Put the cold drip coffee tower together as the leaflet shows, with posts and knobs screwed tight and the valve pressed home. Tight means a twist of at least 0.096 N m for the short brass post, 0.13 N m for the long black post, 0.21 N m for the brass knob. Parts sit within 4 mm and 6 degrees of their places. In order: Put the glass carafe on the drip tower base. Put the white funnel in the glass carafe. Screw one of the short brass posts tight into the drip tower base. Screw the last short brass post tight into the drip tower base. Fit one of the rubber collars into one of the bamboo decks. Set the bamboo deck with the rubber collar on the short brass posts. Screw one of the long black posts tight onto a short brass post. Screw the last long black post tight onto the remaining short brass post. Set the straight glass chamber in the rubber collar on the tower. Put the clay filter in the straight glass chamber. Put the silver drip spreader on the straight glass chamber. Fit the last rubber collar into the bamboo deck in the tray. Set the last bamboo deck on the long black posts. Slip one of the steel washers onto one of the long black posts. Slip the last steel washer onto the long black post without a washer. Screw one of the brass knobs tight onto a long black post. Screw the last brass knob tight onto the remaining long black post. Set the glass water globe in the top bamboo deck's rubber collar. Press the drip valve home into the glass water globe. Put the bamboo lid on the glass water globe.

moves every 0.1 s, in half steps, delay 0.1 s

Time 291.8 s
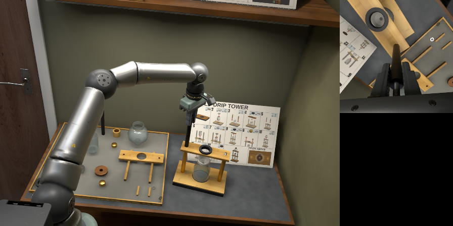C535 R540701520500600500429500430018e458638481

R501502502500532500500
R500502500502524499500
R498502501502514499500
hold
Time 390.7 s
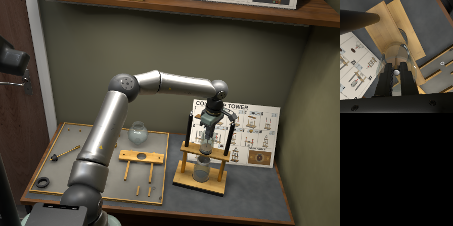C535 R561714514500600501440501420011e476642484

hold
R500502500
R500504500
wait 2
R500502500500500500515
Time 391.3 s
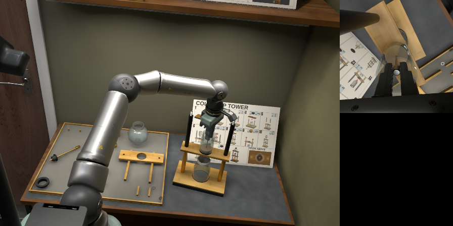C535 R561714514500600501440501420011e476642484

R500500500500500500506
hold
hold
hold
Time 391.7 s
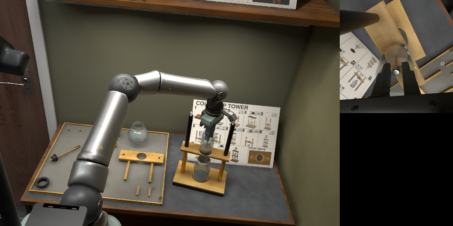C535 R561715514500600501439501420017e476642484

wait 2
R498490499
R498480499
R500468500
R500462500
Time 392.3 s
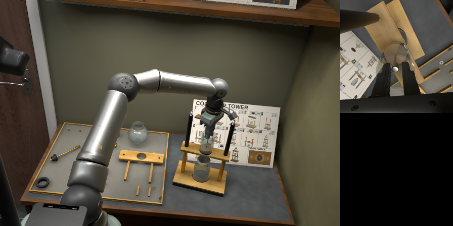C535 R560712514500600501439501420017e476641483

R500458500
R499456498
R498458494
R496462486e494486493
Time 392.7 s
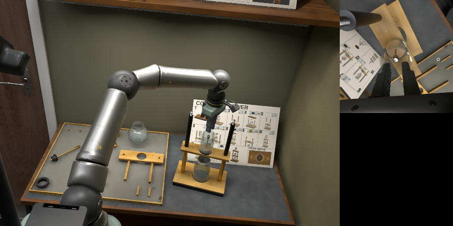C535 R560702514500600501439501420017e476637481

R487472464
R477484442
R463492431
R454498435500496500504
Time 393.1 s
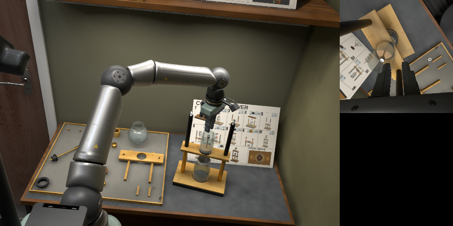C535 R557697505501600501439501420017e471631478

R435504457498490501500e438466477
R420508479498484501504
R412512496498482501500
R409512501498482501503e427476475
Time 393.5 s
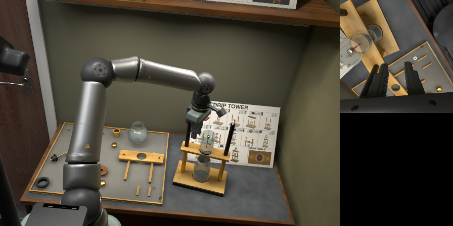C535 R541698497500600501447501415025e458623472

R409512501498482501500
R408512503500482500503
R412518504500482500500e438486469
R413526508499482502500
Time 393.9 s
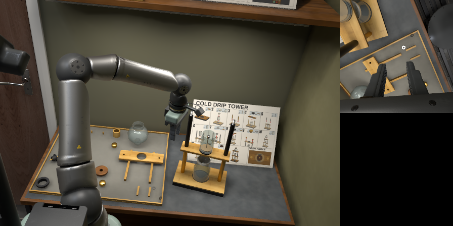C535 R521701497500600501459501409031e442617465

R417536513499484502500
R421542514500486500500
R422544516500488500500
R422542516500486500505e454510489
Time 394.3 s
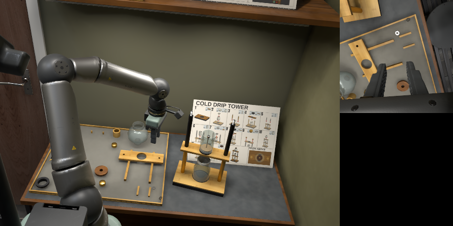C535 R503709500500600501470501405031e431616459

R422542516500486500500
R420542519500486500497
R420540519500486500500
R420542517500486500500
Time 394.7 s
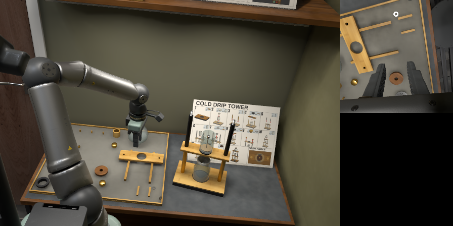C535 R486718504500600500481500402033e421618457

R420542517500486500500
R420542517501486502500e461518494
R420544517501486502500
R420544517500486500504
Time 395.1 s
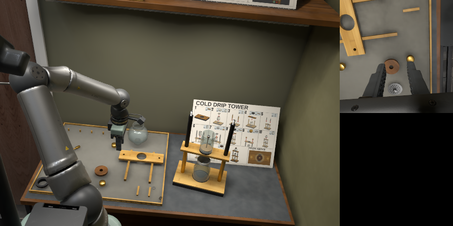C535 R468728507500600500491500400033e413621455

R422542516500488500500
R420542517500486500500
R420544517500486500500
R422544516501486502500e464528497
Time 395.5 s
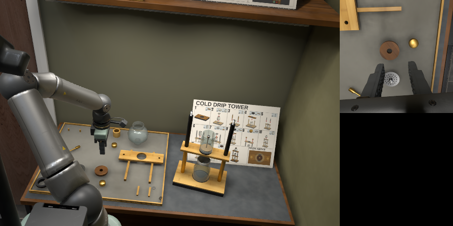C535 R450738511500600500502500400037e405625453

R422544516501486502500
R424546516500488500503
R424548518502490499500
R428550519
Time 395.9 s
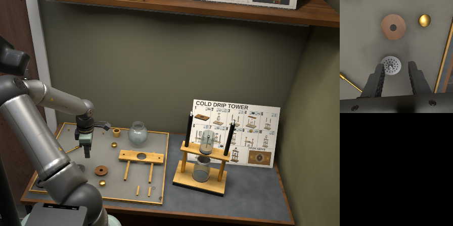C535 R433748515500600500512500401040e397632453

R444550515501498502496
R462548512e479538514
R481538507
R494526502
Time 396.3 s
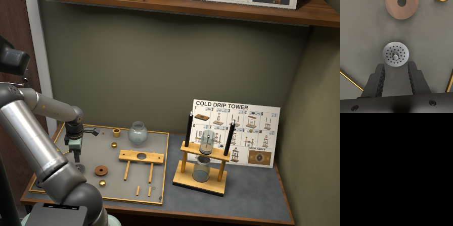C535 R422759518500600500513500401036e391641455

R502512499
R500504500500500500500
hold
hold
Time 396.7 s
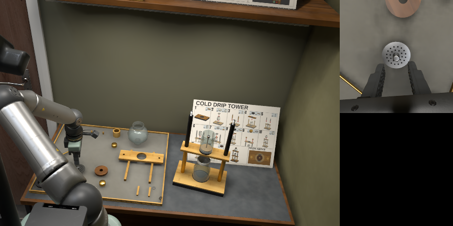C535 R422761518500600500513500401036e391643457

R502508499500500500503
R502516499500500500495
R502526499
R502534501
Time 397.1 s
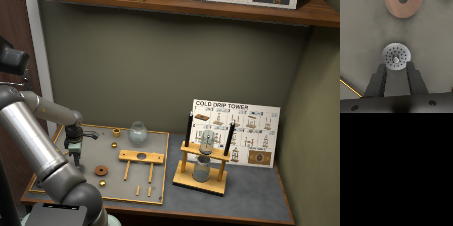C535 R422764518500600500513500401031e391644457

R500538500
R500536500
R500528500
R500520500
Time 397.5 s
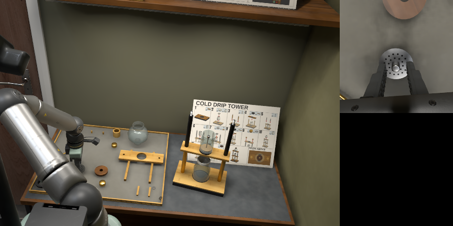C535 R422772518500600500513500401031e391649461

R500510500
hold
hold
hold
R500500500500500500469
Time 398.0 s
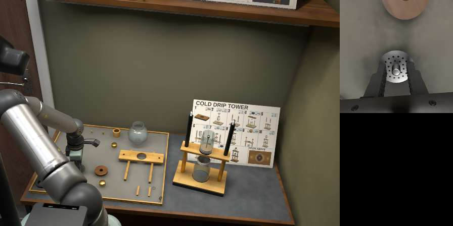C535 R422773518500600500513500401031e391650462

hold
hold
hold
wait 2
R500488500
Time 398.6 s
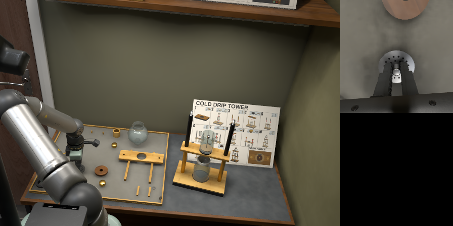C535 R422773518500600500513500401013e391650462

R500474500e496488486
R501460498
R505448497
R521438493
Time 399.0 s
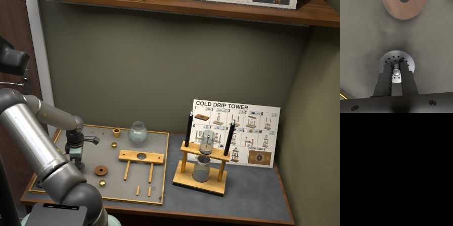C535 R422768518500600500513500401013e391647460

R534432487
R543430483e519452477
R551428481
R553428480
